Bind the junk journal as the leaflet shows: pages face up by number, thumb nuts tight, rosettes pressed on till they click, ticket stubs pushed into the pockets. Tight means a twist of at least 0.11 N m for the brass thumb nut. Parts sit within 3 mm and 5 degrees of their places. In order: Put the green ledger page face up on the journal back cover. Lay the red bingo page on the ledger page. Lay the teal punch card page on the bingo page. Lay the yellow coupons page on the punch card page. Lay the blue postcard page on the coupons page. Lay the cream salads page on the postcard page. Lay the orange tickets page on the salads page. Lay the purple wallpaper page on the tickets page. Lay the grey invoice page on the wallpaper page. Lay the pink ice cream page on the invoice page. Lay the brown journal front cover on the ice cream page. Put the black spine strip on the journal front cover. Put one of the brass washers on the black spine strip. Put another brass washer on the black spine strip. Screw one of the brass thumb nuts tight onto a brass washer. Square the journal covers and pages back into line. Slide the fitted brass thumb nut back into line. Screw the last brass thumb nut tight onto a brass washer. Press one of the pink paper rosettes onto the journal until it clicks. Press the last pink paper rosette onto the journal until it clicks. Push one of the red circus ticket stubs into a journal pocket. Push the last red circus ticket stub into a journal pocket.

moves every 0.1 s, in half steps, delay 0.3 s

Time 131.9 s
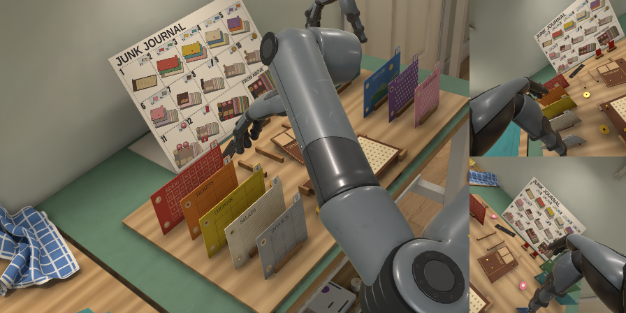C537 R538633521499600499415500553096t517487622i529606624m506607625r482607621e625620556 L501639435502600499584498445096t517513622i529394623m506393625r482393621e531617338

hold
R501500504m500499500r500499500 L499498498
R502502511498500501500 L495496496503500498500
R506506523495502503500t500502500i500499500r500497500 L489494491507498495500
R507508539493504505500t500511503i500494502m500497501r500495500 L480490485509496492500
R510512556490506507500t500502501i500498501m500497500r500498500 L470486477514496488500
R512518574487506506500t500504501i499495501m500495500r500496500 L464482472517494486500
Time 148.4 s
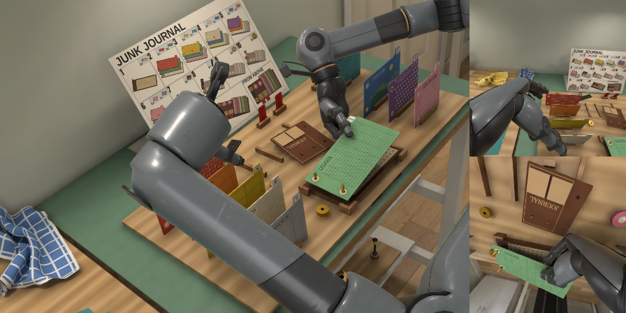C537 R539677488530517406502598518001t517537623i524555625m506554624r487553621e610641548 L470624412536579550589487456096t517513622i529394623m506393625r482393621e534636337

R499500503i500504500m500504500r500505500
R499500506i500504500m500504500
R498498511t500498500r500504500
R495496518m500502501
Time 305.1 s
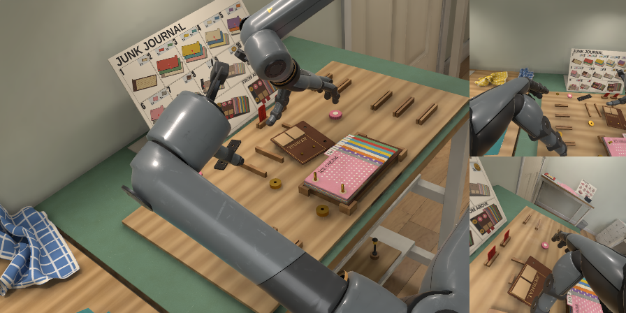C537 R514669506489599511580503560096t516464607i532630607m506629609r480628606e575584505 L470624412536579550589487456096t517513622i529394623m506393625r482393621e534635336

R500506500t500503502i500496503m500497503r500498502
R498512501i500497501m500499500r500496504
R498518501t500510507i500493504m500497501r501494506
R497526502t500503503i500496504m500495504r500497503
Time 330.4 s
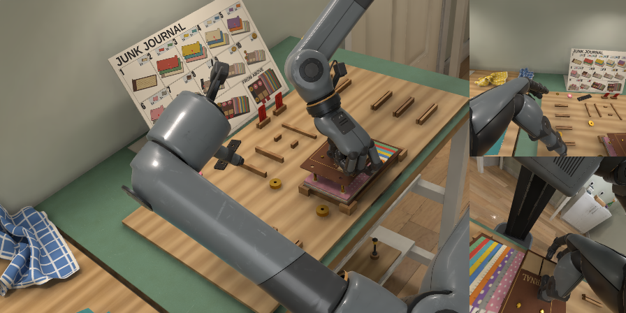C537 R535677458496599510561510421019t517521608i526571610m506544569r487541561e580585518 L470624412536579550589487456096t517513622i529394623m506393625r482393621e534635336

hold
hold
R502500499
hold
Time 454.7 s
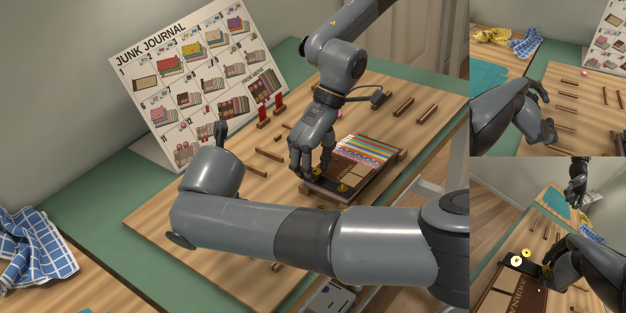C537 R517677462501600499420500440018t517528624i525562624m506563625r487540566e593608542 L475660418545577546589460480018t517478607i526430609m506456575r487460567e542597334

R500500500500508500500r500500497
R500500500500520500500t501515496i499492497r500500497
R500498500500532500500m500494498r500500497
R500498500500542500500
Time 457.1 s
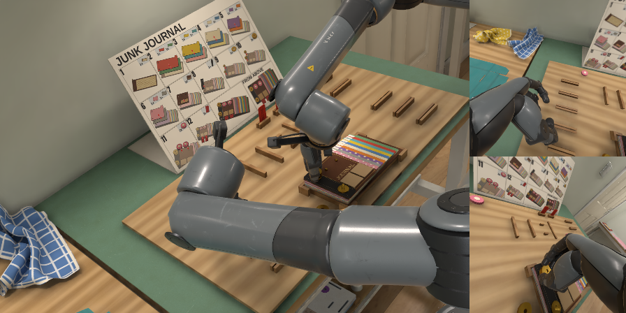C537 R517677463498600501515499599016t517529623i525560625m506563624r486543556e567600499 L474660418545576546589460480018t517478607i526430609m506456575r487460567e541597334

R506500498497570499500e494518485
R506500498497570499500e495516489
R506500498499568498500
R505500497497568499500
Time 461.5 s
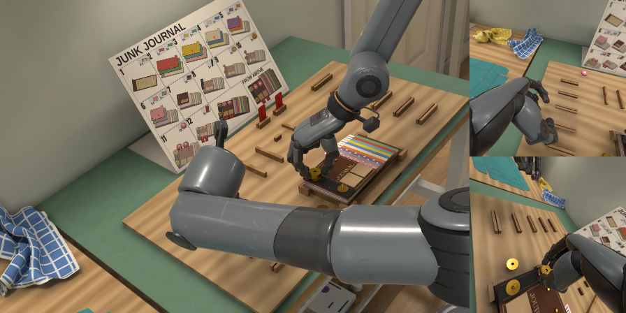C537 R517677463499600499400499507020t517527624i525562625m506565625r486543556e591557479 L475660418545577546589460480018t517478607i526430609m506456575r487460567e541596334

Rt500495500i501509500r500499505
Ri500502500r500499505
hold
Rr500499504
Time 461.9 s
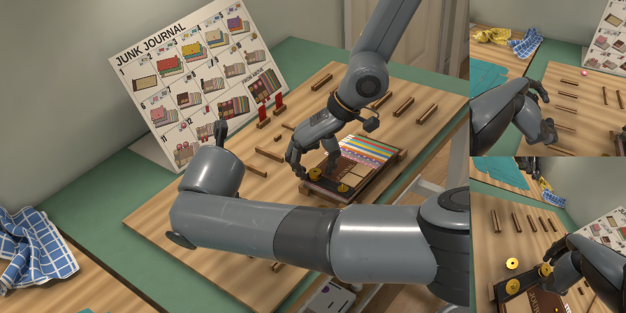C537 R517677462500600499400500507041t517518624i526576625m506575625r487542561e591557479 L475660418545577546589460480018t517478607i526430609m506456575r487460567e541596334

hold
hold
R502500499500478500500
R503500498499454498500e488522624
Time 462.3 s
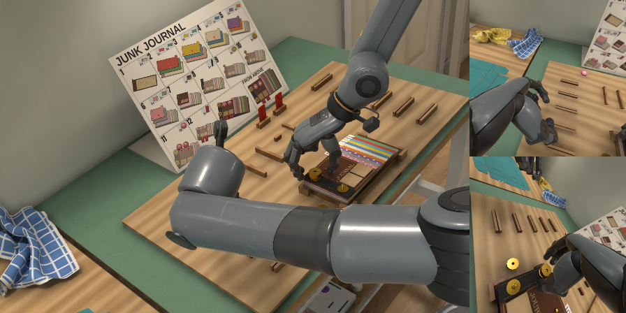C537 R517677462500600499400500507042t517517624i526576625m506576625r487541566e591557479 L475660418545577546589460480018t517478607i526430609m506456575r487460567e541596334

R501500502499428498500
R502500503497408499500
R501500504498398501500
R502500506498398501500
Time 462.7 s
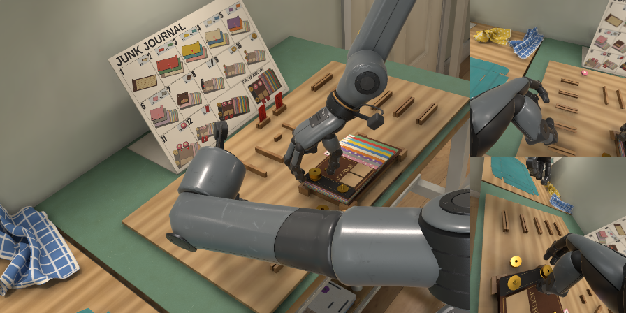C537 R517677461501600499401501483042t517517624i526576625m506576625r487540567e589562501 L475660418545576546589460480018t517478607i526430609m506456575r487460567e542597334

R502500506500398500500
R501500504499396498500
R499500503499396498500e465578505
R501500502497398499500
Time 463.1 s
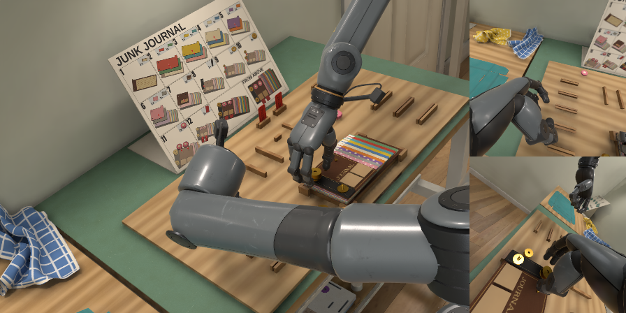C537 R518677461501600500439500421042t517517624i526576625m506576625r487540567e589584529 L475660418545577546589460480018t517478607i526430609m506456575r487460567e542597334

R500500500499396498500
R500500500499396498500
R502498499499396498500
R502500499502398499500
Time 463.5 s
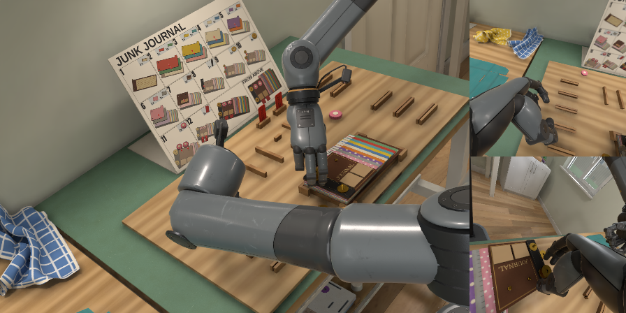C537 R518678462501600500512500401042t517517624i526576625m506576625r487540567e580599526 L475660418545577546589460480018t517478607i526430609m506456575r487460567e541596334

R500500500502398499500e458516407
R500498500502396499500
R500498500502396499500
R500498500503396501500
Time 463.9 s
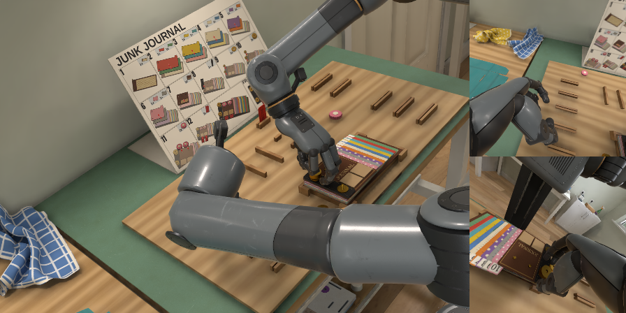C537 R519678463501600500578500437042t517517624i526576625m506576625r487540567e570605509 L475660418545577546589460480018t517478607i526430609m506456575r487460567e541596334

R500498500503396501500
R499498498503396501500
R501500497502396499500
R499498498502396499500e510446472
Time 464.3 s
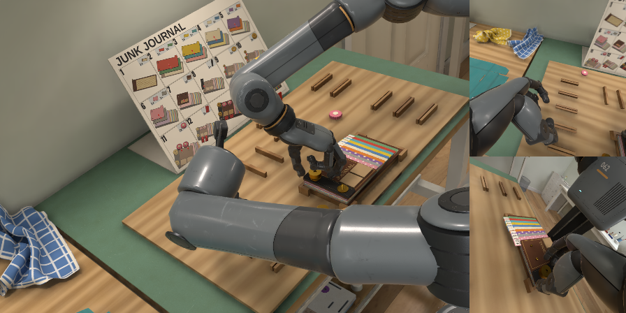C537 R519678463500600501600500509042t517517624i526576625m506576625r487540567e566604494 L475660418545577546589460480018t517478607i526430609m506456575r487460567e541597334

R499498498501398502500
R500498500501398502500
R500498500500398500500
R499498498500398500500
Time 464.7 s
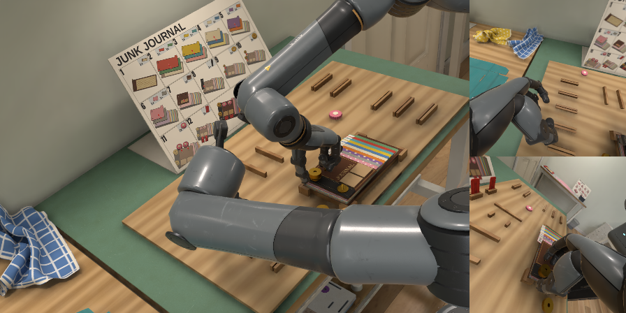C537 R518678463499600501564500577042t517517624i526576625m506576625r487540567e567594488 L475660418545576546589460480018t517478607i526430609m506456575r487460567e541596334

R501498497500400500500
R501498497500400500500e530448530
R500498500500398500500
R500500500500398500500
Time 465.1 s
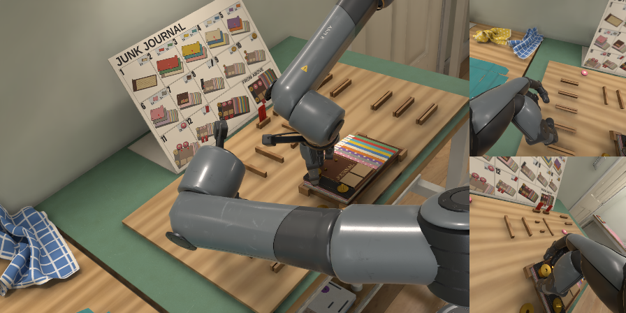C537 R517678463499600500492500600042t517517624i526576625m506576625r487540567e572582492 L475660418545576546589460480018t517478607i526430609m506456575r487460567e541596334

R502500499500400500500
R503500501500400500500e537480564
R503500501498400501500
R502500499497402499500
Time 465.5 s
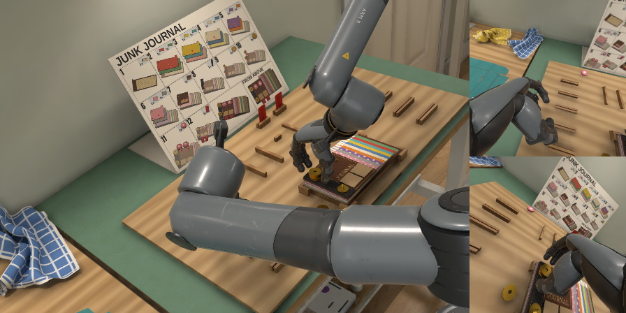C537 R517678463499600499425500566042t517517624i526576625m506576625r487540567e580574503 L475660418545576546589460480018t517478607i526430609m506456575r487460567e541596334

R501500502499418498500
R499500503500434500500
R500500500497440499500
R498500501497448499500
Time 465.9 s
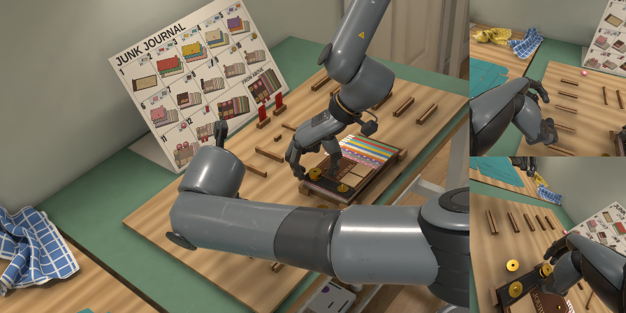C537 R517677462500600499400500498042t517517624i526576625m506576625r487540567e587574518 L475660418545576546589460480018t517478607i526430609m506456575r487460567e542597334

R496500505497458499500e512568564
R498502504499464498500e511582563
R500502500499470498500e514612566
R501502502498482501500e515602550
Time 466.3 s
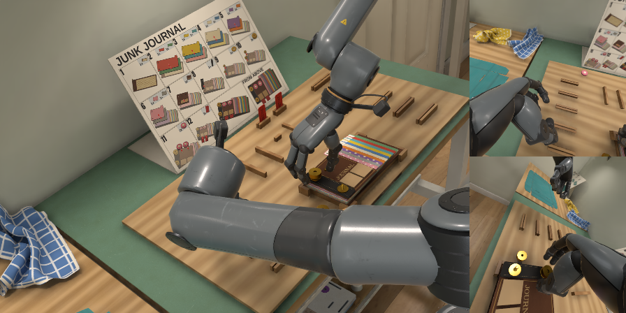C537 R518677461501600499412500453042t517517624i526576625m506576625r487540567e590584530 L475660418545577546589460480018t517478607i526430609m506456575r487460567e542596334

R499500506
hold
hold
hold
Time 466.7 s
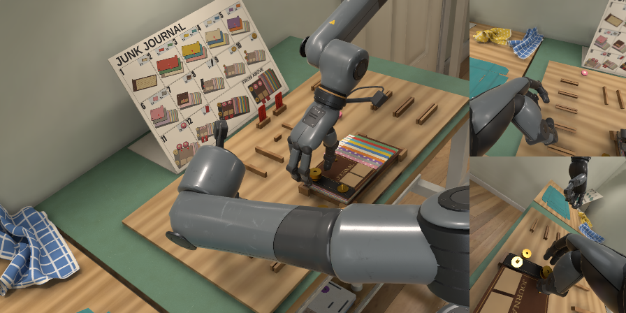C537 R518677462500600499420499441042t517517624i526576625m506576625r487540567e593602540 L475660418545577546589460480018t517478607i526430609m506456575r487460567e542597334

hold
Rt500502500i500498500m500498500
Rt500505500i499495500m500495500
R500500500t500505500i499495500m500495500
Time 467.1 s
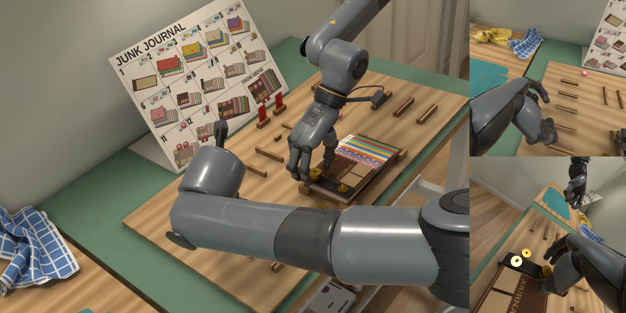C537 R517677462500600499420499441042t517517624i526576625m506576625r487540567e592602540 L475660418545577546589460480018t517478607i526430609m506456575r487460567e542597334

Rt500505500i499494500m500495500
Rt500505500i499494500m500495500
Rt500505500i499494500m500495500
Rt500505500i499494500m500494500
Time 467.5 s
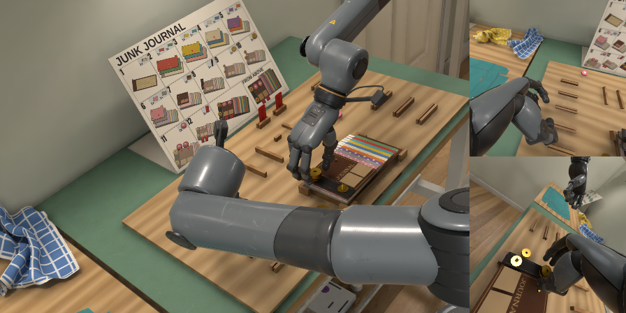C537 R517677462500600499419499441033t517522624i526571625m506571625r487540567e592602540 L475660418545577546589460480018t517478607i526430609m506456575r487460567e542597334

Rt500505500i499494500m500494500
Rt500505500i499494500m500494500
Rt500500499i499494500m500499500
Rt500503499i500498499m500497499
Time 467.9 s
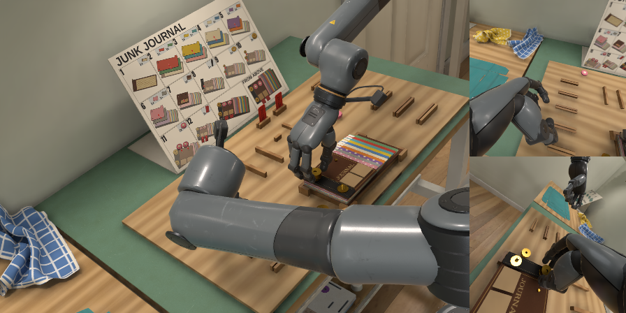C537 R517677462500600499419499441020t517527624i525563625m506564625r487540567e592602540 L475660418545577546589460480018t517478607i526430609m506456575r487460567e542597334

Rt501511497i500495498m500494497r500500499
Rt502517495i499493497m500491496r500500497
Rt501516496
Rr500500497
Rr500500497
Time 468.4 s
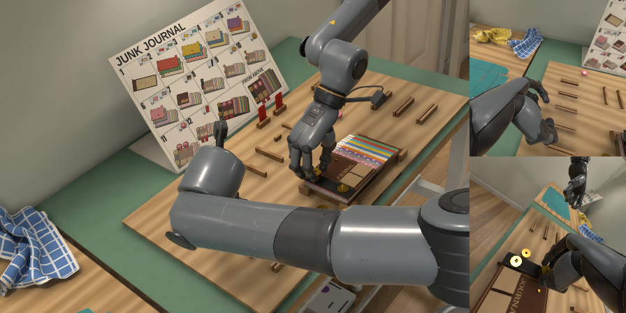C537 R517677462500600499420500441017t517528624i525560625m506563625r487540566e592602540 L475660418545577546589460480018t517478607i526430609m506456575r487460567e542597334

hold
Rr500500497
R500500500500506500500
R500500500500516500500r500500497
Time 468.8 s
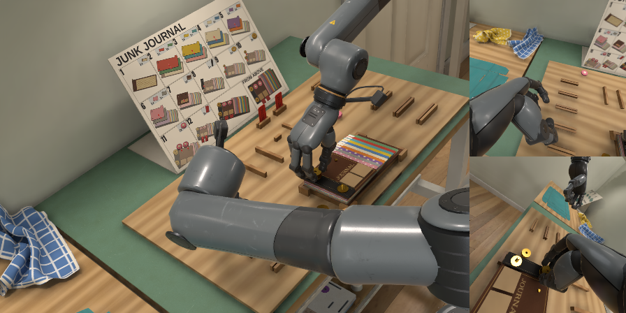C537 R517677462500600499420499441016t517529624i525560625m506563625r487541562e592602540 L475660418545577546589460480018t517478607i526430609m506456575r487460567e542597334

R500500500502530499500
R500500500502540499500
R500500500500552500500r500501498
R501500502500562500500
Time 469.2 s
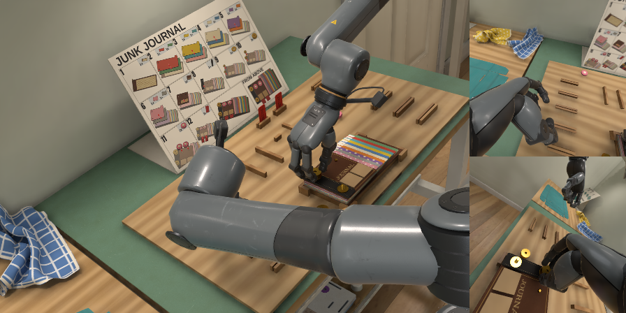C537 R517677462500600498415500448016t516529624i525560625m506563625r487541559e591598538 L475660418545577546589460480018t517478607i526430609m506456575r487460567e542597334

R501500502500568500500t502516496i499493498r500501499
R499500503500570500500t502518495i499491497m500490496r500502499
R499500503502572499500t502519494i499490496m500488495
R501500502502572499500
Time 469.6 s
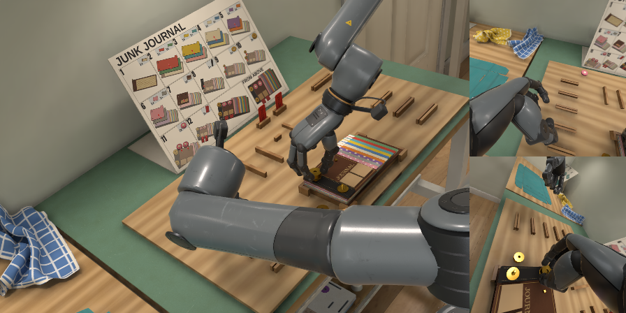C537 R517677462500600498401500486016t516529623i525560625m506564625r487541557e587590531 L475660418545577546589460480018t517478607i526430609m506456575r487460567e542597334

R501500502500570500500t502514496i499493498m500491497
R502500503500570500500t504516495i499492498m500489496
R502500503502570499500t505519494i499492497m500488495
R502500503502570499500t506520494i499490497
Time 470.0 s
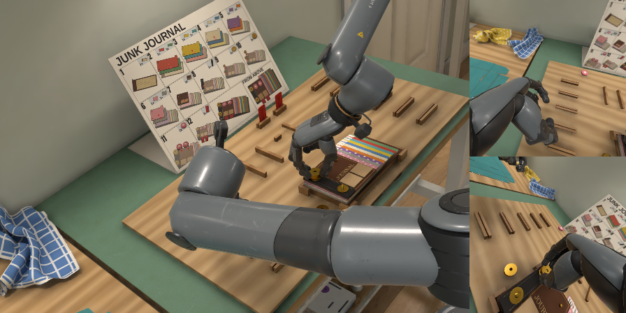C537 R517677462499600498407500538016t515530623i525560624m506564625r486543556e580589521 L474660418545576546589460480018t517478607i526430609m506456575r487460567e542597334

R502500503502570499500
R503500505500570500500t508520494
R506502505500572500500i499492497
R509502506501572497500
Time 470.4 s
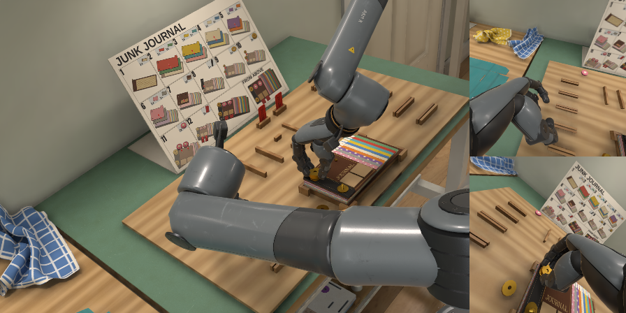C537 R516677462499600499438500579016t512529623i525560625m506564625r486543556e573592511 L474660418545576546589460480018t517478607i526430609m506456575r487460567e542597334

R512502507501570497500t503519494i500497499m500487495
R515502504499570498500t499515495i500498499m500486494
R516502501499570498500e487524470
R514502500499570498500t498516494e489514466
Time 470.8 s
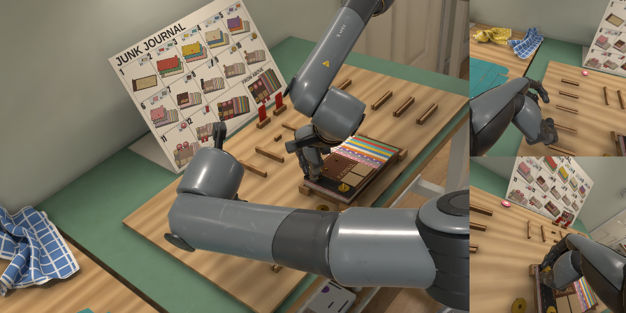C537 R516677463498600500486499599007t521535623i524553623m506564625r486543556e569598502 L474661418545576546589460480018t517478607i526430609m506456575r487460567e542597334

R512502499499570498500e493510468
R513502498499570498500t499518494i500500501m500485494
R515502497498570497500e494520485
R513502494496570498500
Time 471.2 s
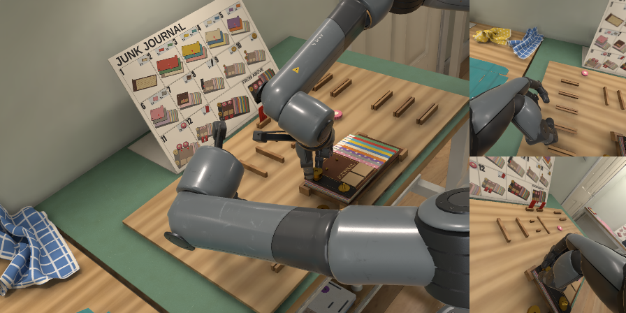C537 R516677464498600502538499593010t518531623i524553622m506564625r486543556e567601496 L474661418545576546589460480018t517478607i526430609m506456575r487460567e541597334

R512504489497570499500
R509504489497568499500t499516495i500497498m500486494 L504498495
R508504490497568499500
R506504491497570499500
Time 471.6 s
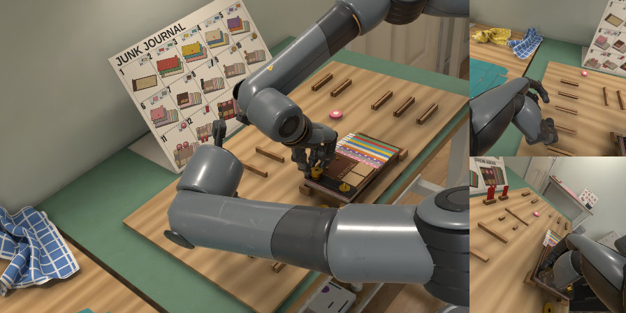C537 R518677465499600503583499556010t518532623i524553623m506564625r486543556e566607494 L474660419545577546589460480018t517478607i526430609m506456575r487460567e541597334

R506504488496570501500
R506502488496570501500t500517494i500501501
R505502489497570499500e509510542
R502502489497570499500 L502500499
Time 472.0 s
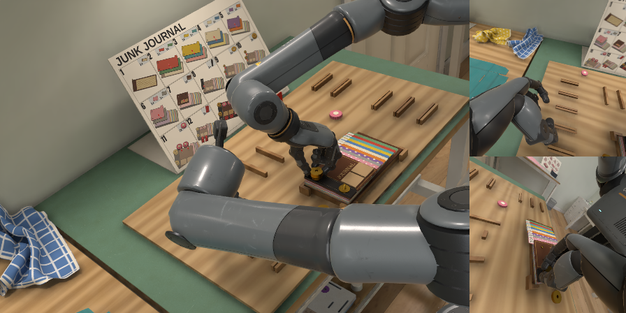C537 R518677465500600503599499514007t518532623i524549621m506562625r486543556e566612498 L475660418545577546589460480018t517478607i526430609m506456575r487460567e542597334

R500502490498570501500t501514495i500498499m500493497
R499500498497572502500i500495498m500498500
R499500503497572502500t502509497
R499500503498570501500t500491504i500504502m500507504r500499503 L499498503
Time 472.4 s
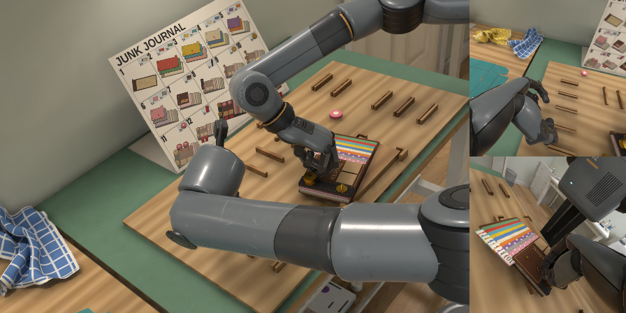C537 R519678462502600503593499463000t517543620i524553623m506552620r486543556e568614508 L475660418545576546589460480018t517478607i526430609m506456575r487460567e542596334

R500500500498570501500t500496503i500500501r501497511 L499500503
R499500498498570501500i500499501
R499500498498570501500t500503501i500496501m500502501 L500500500
R497498499498570501500t500504500
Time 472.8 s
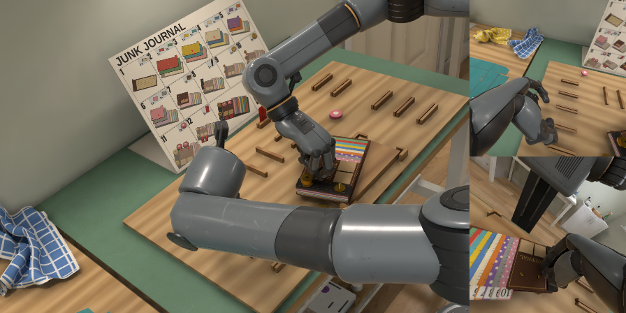C537 R519678462502600502562500421000t517540622i524555624m506555623r487542558e575614522 L475660418545577546589460480018t517478607i526430609m506456575r487460567e542596334

R499500498498568501500t500505499i500498499m500496499
R500500500500568500500t501512495i499493496m500491497r500500497
R500500500500570500500t503519492i499489495m500488495e535462530
R499500498498570501500t503519492r500500497
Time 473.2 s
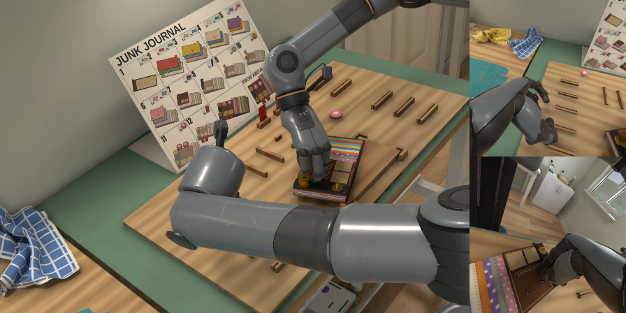C537 R518678462501600501513500401000t517540624i524553626m506559625r487540567e583612533 L475660418545576546589460480018t517478607i526430609m506456575r487460567e541596334

R499500498498568501500m500494497r500500497
R498498501500568500500r500500497
R500500500500570500500t503516494r500500497
R499500496500570500500r500500497e494374431
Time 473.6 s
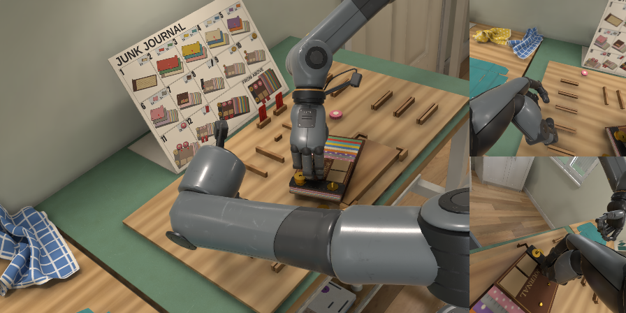C537 R518678462501600500462500407000t516544622i524552625m506552622r487540564e590602538 L475660418545577546589460480018t517478607i526430609m506456575r487460567e542597334

R500500493497566499500
R499498496499566498500r500501497
R498500501500568500500t503516493
R496498508504570502500
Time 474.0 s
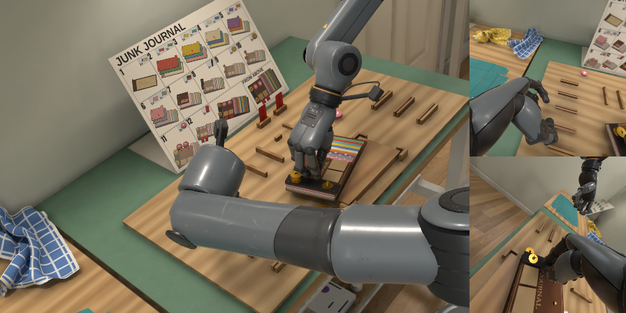C537 R518678461501600498418500443000t516545622i524552625m506552623r487540559e589577524 L475660418545577546589460480018t517478607i526430609m506456575r487460567e541596334

R497500507503570501500r500501499
R499502506501560502500
R499502503501534502500r500501499 L500500500
hold
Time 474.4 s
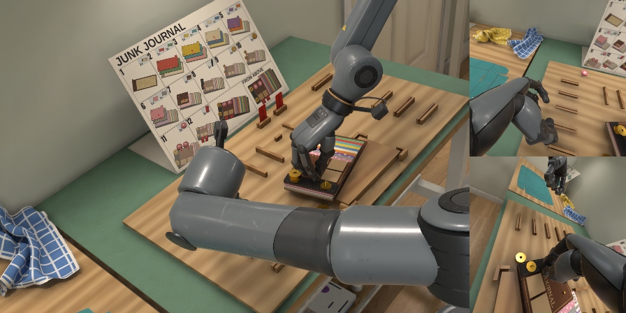C537 R517677462501600498401501485000t516545622i524552625m506552623r487541557e590558489 L475660418545576546589460480018t517478607i526430609m506456575r487460567e541596334

Rr500501500
hold
hold
hold
